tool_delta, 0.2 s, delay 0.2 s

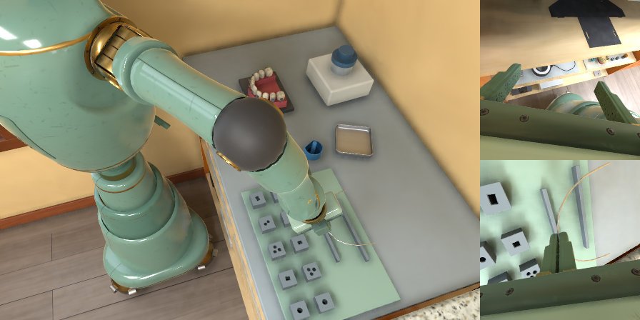R 200 813 356, 41 91 12, 87 -42 26, 1. L -253 983 859, 73 65 -19, -16 -11 -98, 110. Base. Camera 1787, 0 83 56, 100 1 0

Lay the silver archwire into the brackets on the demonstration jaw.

R555511474503501500499 L500500500
